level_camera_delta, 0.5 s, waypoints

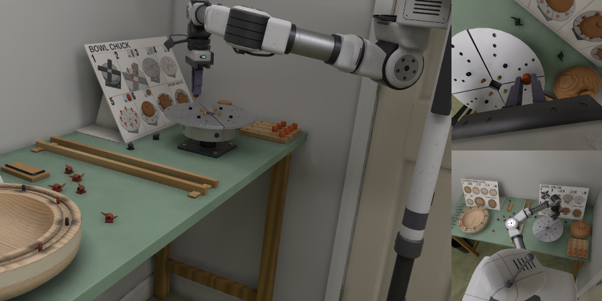R -62 315 1470, 2 100 0, -31 1 95, 18. Base. Camera 468, 3 32 95, 100 -8 0

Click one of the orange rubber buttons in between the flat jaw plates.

R483512497500500501482
